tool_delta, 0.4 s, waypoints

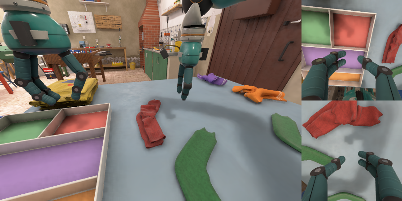R 109 147 329, 0 100 0, 17 0 98, 31, tips 0 -25 146, 12 24 147, -12 23 147. L -199 106 223, 0 100 0, 96 0 28, 27, tips 0 23 146, 12 -22 147, -12 -22 147. Base. Head -14 29. Camera 244, 0 48 88, 100 0 0

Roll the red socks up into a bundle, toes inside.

R513520502500500507501t500501500i500500500m500500500 L489464500500500467500t500500500i500500500m500500500 B500500500
